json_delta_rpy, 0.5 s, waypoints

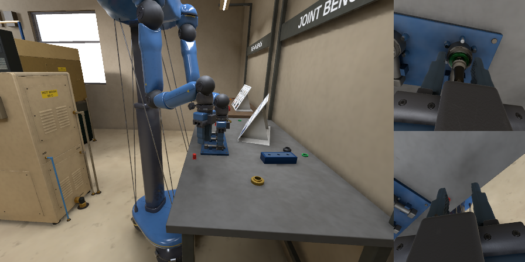R 364 -318 148, 0 0 -100, -34 -94 0, 38. L 387 -86 55, 0 0 -100, 25 -97 0, 42. Base. Camera 568 -1009 424, -31 90 -31, 95 33 0

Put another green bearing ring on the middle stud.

{"left": {"position": {"x": 0.6, "y": 2.1, "z": 58.7}, "rotation": {"roll": 0.0, "pitch": 0.0, "yaw": 0.5}}}
